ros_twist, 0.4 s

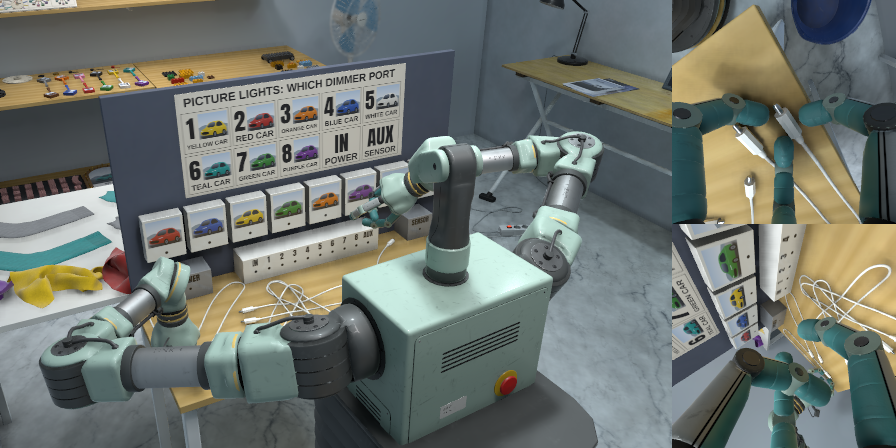R 510 -165 229, 64 44 -63, -76 37 -53, 33, tips 0 28 102, 19 11 147, -19 11 147. L 448 307 1, 0 0 -100, 5 100 0, 28, tips 0 22 133, 20 -11 133, -19 -11 133. Base. Camera -626 583 924, 76 -45 -47, -51 -86 0

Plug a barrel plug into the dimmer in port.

right_twist: {linear: {x: 0.000, y: 0.000, z: 0.000}, angular: {x: 0.00, y: 0.00, z: 0.00}}
right_gripper: {position: 0.033}
right_thumb: {thumb_x: 0.000, thumb_y: 0.000, thumb_z: 0.000}
right_index: {index_x: 0.000, index_y: 0.000, index_z: 0.000}
right_middle: {middle_x: 0.000, middle_y: 0.000, middle_z: 0.000}
left_twist: {linear: {x: -0.001, y: -0.001, z: -0.006}, angular: {x: 0.00, y: 0.00, z: 0.00}}
left_gripper: {position: 0.029}
left_thumb: {thumb_x: 0.000, thumb_y: 0.000, thumb_z: 0.000}
left_index: {index_x: -0.004, index_y: 0.002, index_z: -0.002}
left_middle: {middle_x: -0.003, middle_y: 0.000, middle_z: 0.000}
cmd_vel: {linear: {x: 0.000, y: 0.000}, angular: {z: 0.000}}
